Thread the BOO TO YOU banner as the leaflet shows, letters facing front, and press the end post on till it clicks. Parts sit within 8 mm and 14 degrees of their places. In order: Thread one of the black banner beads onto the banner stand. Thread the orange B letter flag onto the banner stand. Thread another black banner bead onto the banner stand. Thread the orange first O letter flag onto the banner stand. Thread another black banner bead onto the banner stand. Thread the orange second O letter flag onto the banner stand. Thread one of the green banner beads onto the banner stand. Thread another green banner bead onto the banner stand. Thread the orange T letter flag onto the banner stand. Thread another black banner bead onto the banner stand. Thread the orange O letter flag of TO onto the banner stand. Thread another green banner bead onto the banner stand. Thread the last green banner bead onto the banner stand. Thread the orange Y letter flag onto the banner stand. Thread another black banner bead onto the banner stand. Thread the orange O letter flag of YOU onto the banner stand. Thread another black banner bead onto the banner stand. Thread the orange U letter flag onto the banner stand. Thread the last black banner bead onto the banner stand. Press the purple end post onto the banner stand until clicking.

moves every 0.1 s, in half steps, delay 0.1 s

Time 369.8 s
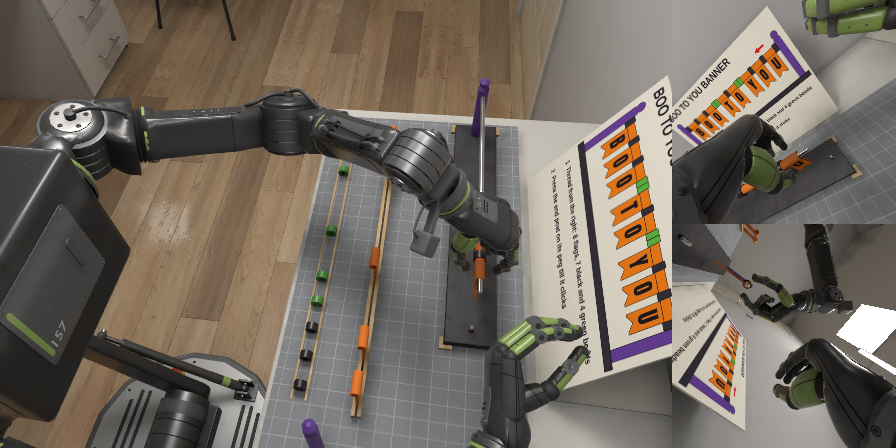C554 R557649315591488541458473587006t515536624i521558625m504558625r487558622l472560609e450662266 L542673357500600500401500515018t516476624i515430626m507455572r490460563l479461558e470654414

L484460507m499501501r500500502l500500501
L471468517e495486522
L453486530m500501501
L438502540m500500501
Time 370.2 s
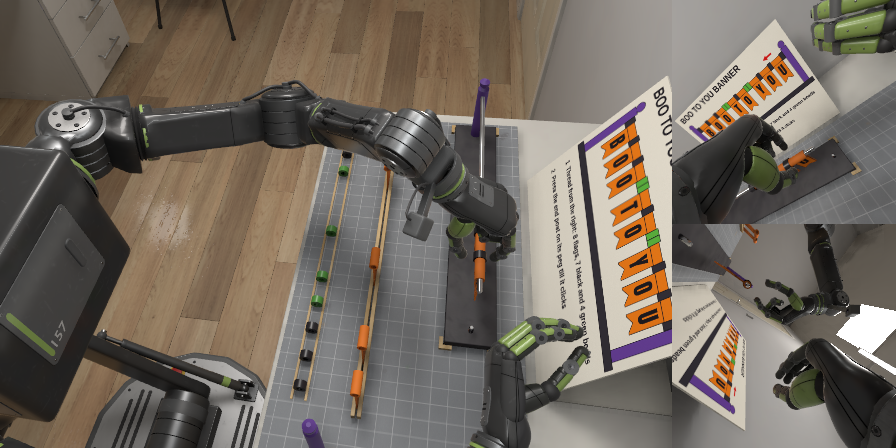C554 R557649315591488541458473587006t515536625i521558625m504558625r487558622l472560609e450662266 L539666358500600500401500515018t516476624i515430626m506456573r490460566l478461559e470651416

L428510545m500500501
L424508547
L424508547
L426508549
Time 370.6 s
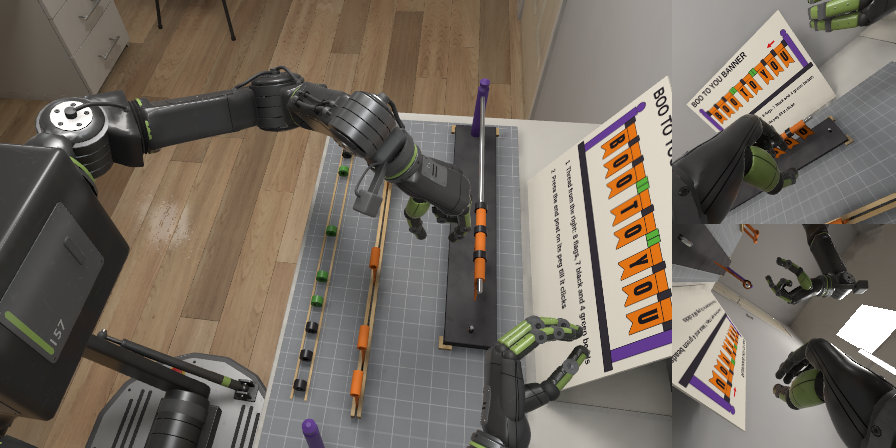C554 R557649315591488541458473587006t515536624i521558625m504558625r487558622l472560609e450662266 L524668368501600500401501515018t516476624i515431626m506456574r490460566l478461560e464655430

L426508549
L426508549
L424506549e448496564
L424506547
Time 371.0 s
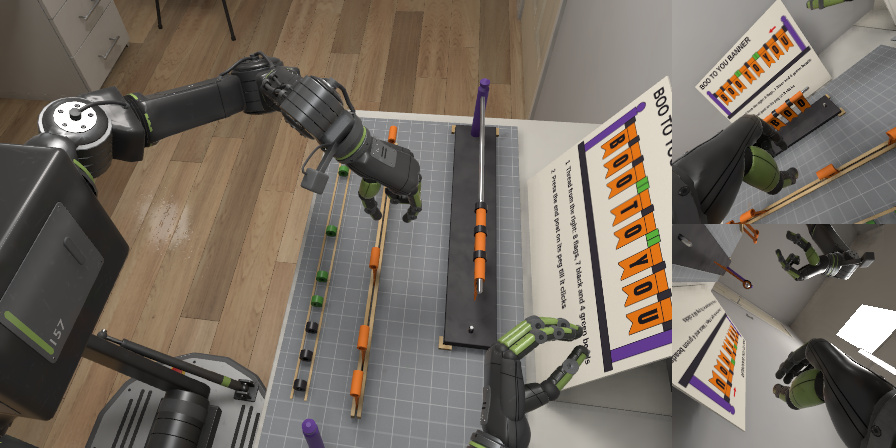C554 R557649315591489541458473587006t515536624i521558625m504558625r487558622l472560609e450661266 L508670379501600500401501515018t516476624i515431626m506456574r490460566l478461560e454658444

L422508547
L424518545
L430536539
L445554530
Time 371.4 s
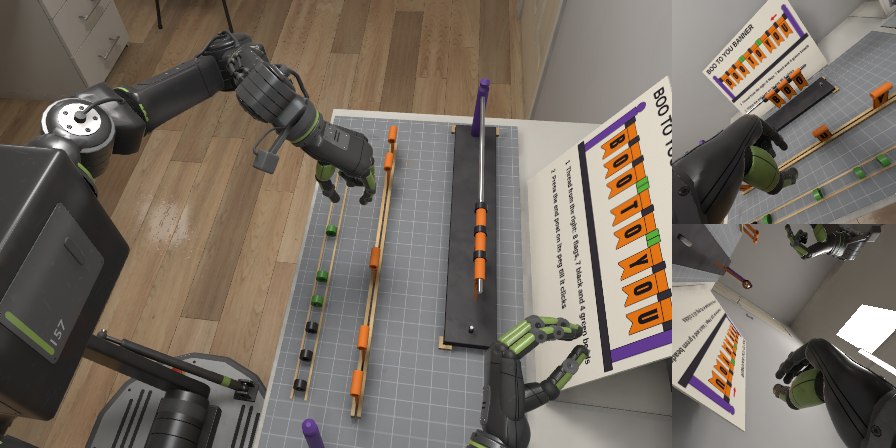C554 R557649315591489541458473587006t515536625i521558625m504558625r487558622l472560609e450662266 L492673390501600500401501515018t516476624i515431626m506456574r490460566l478461560e439655459

L465566519
L482572509
L492568502
L496560500
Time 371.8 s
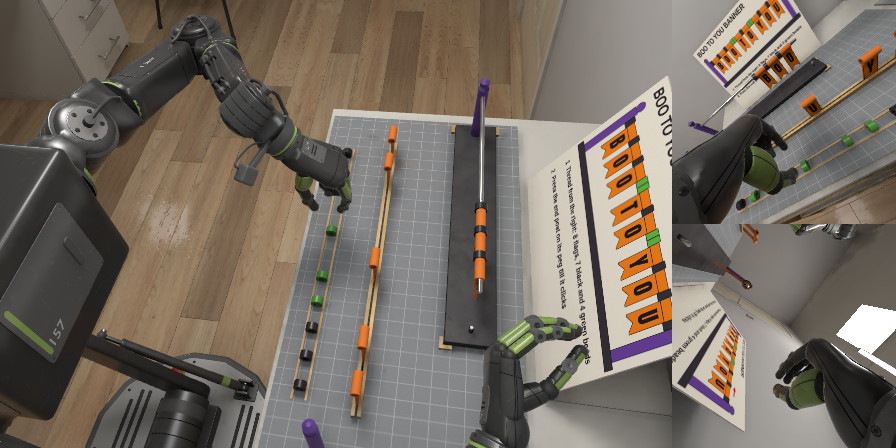C554 R557649315591488541458473587006t515536624i521558625m504558625r487558622l472560609e450662266 L484687395500600500401500515018t516476624i515431626m506456574r490460566l478461560e425653467

L498550500
L498540500
L500530500
L500520498
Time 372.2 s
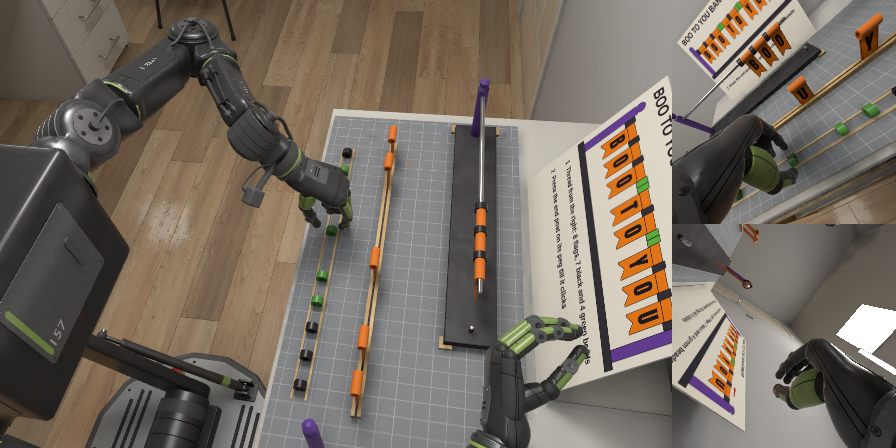C554 R557649315591488541458473587006t515536624i521558625m504558625r487558622l472560609e450662266 L484699396500600500401500515018t516476624i515431626m506456574r490460566l478461560e423655468

L500510498
hold
hold
hold
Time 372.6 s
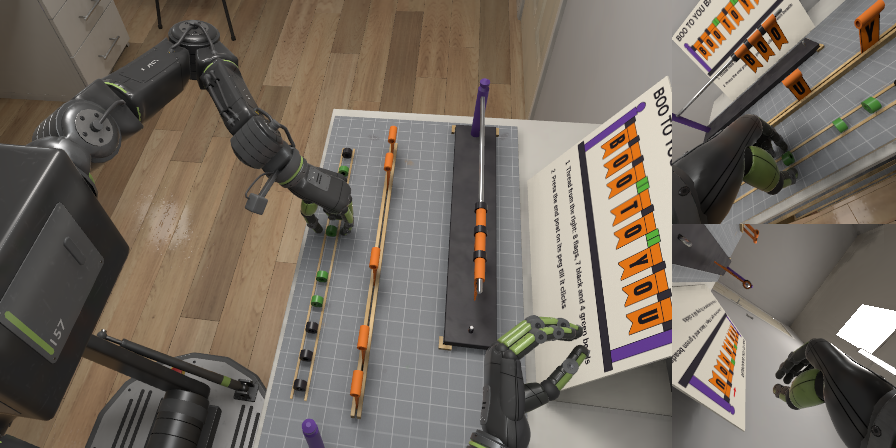C554 R557649315591489541458473587006t515536624i521558625m504558625r487558622l472560609e450662266 L484702396500600500401500515018t516476624i515431626m506456574r490460566l478461560e422656467

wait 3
L498496496
hold
L498498498
hold
Lt500495500i500506500
hold
Li500506500
